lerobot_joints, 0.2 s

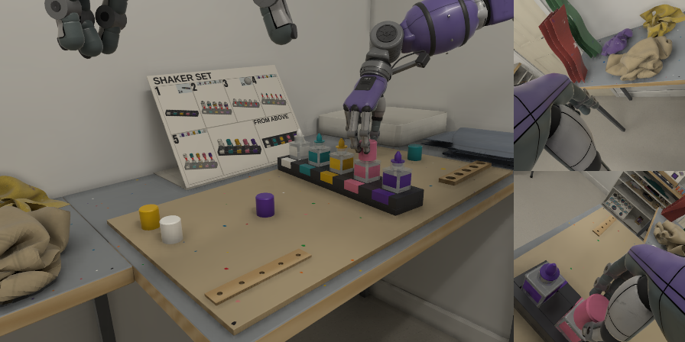R joints 124 65 -114 93 -52 55 112, 480 -261 118, -1 -1 -100, 19 98 -1, 29, tips 15 24 124, 24 68 126, 6 68 126, -10 43 55. L joints 103 77 -45 127 73 -103 60, 430 330 331, 0 0 -100, -94 -34 0, 96, tips 15 12 123, 21 -106 124, 4 -106 125, -13 -107 122. Torso joints 438. Base. Camera 261 528 318, 50 -81 -30, -86 -51 -5
{"right_j1.pos": 123.6, "right_j2.pos": 65.2, "right_j3.pos": -113.8, "right_j4.pos": 93.4, "right_j5.pos": -52.3, "right_j6.pos": 55.1, "right_j7.pos": 112.4, "right_grip.pos": 30, "right_thumb_x.pos": 15.4, "right_thumb_y.pos": 23.9, "right_thumb_z.pos": 124.3, "right_index_x.pos": 24.3, "right_index_y.pos": 68.1, "right_index_z.pos": 125.6, "right_middle_x.pos": 6.0, "right_middle_y.pos": 67.7, "right_middle_z.pos": 125.8, "right_ring_x.pos": -9.8, "right_ring_y.pos": 43.1, "right_ring_z.pos": 55.2, "left_j1.pos": 102.9, "left_j2.pos": 77.0, "left_j3.pos": -44.9, "left_j4.pos": 126.7, "left_j5.pos": 72.7, "left_j6.pos": -102.5, "left_j7.pos": 59.8, "left_grip.pos": 100, "left_thumb_x.pos": 15.0, "left_thumb_y.pos": 12.0, "left_thumb_z.pos": 123.1, "left_index_x.pos": 21.1, "left_index_y.pos": -105.7, "left_index_z.pos": 124.2, "left_middle_x.pos": 4.0, "left_middle_y.pos": -106.2, "left_middle_z.pos": 125.3, "left_ring_x.pos": -12.5, "left_ring_y.pos": -106.9, "left_ring_z.pos": 121.5, "t1.pos": 438.1, "forward.pos": 0.0, "left.pos": 0.0, "turn_left.pos": 0.0}

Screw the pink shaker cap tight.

{"right_j1.pos": 127.4, "right_j2.pos": 68.7, "right_j3.pos": -118.7, "right_j4.pos": 99.9, "right_j5.pos": -58.2, "right_j6.pos": 45.4, "right_j7.pos": 127.4, "right_grip.pos": 32, "right_thumb_x.pos": 15.4, "right_thumb_y.pos": 21.9, "right_thumb_z.pos": 124.3, "right_index_x.pos": 24.1, "right_index_y.pos": 68.6, "right_index_z.pos": 125.4, "right_middle_x.pos": 6.0, "right_middle_y.pos": 68.1, "right_middle_z.pos": 125.5, "right_ring_x.pos": -9.8, "right_ring_y.pos": 43.2, "right_ring_z.pos": 55.2, "left_j1.pos": 102.8, "left_j2.pos": 76.9, "left_j3.pos": -45.1, "left_j4.pos": 126.6, "left_j5.pos": 72.4, "left_j6.pos": -102.5, "left_j7.pos": 59.8, "left_grip.pos": 100, "left_thumb_x.pos": 15.0, "left_thumb_y.pos": 12.0, "left_thumb_z.pos": 123.1, "left_index_x.pos": 21.1, "left_index_y.pos": -105.7, "left_index_z.pos": 124.2, "left_middle_x.pos": 4.0, "left_middle_y.pos": -106.2, "left_middle_z.pos": 125.3, "left_ring_x.pos": -12.5, "left_ring_y.pos": -106.9, "left_ring_z.pos": 121.5, "t1.pos": 438.9, "forward.pos": 0.1, "left.pos": 0.1, "turn_left.pos": 0.0}
